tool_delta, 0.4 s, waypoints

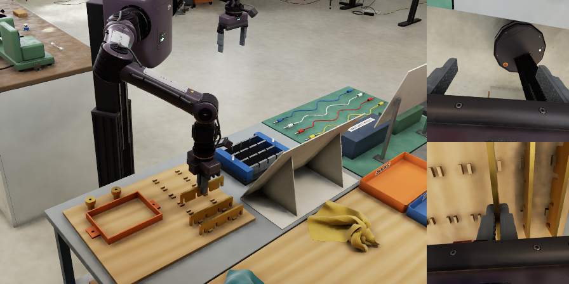R 6 874 1145, 0 100 0, 62 0 -78, 6. L 97 584 1670, 0 100 1, -71 1 -70, 110. Base. Camera 962, 2 52 85, 100 -5 0

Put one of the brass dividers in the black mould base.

R505499492500500506494 L500500500 B500500500
